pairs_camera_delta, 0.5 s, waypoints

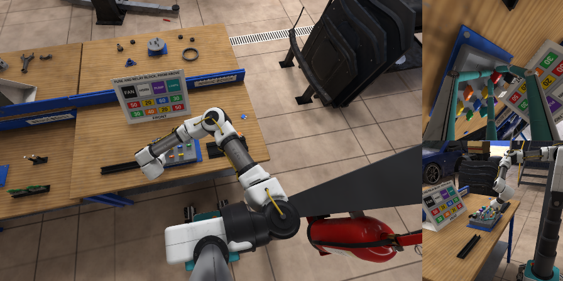R -289 68 1146, -11 -21 97, -16 -96 -22, 19, tips 0 -11 196, 18 4 198, -18 4 198. Base. Camera 1138, 0 -41 -91

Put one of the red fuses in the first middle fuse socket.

position x=+1 y=+5 z=+4 rotation rx=-0.1 ry=+0.1 rz=+0.0 grip=+14 thumb thumb_x=+0 thumb_y=-16 thumb_z=+3 index index_x=+4 index_y=+8 index_z=+1 middle middle_x=-3 middle_y=+8 middle_z=+0 | base forward=+0 left=+0 turn_left=+0.0
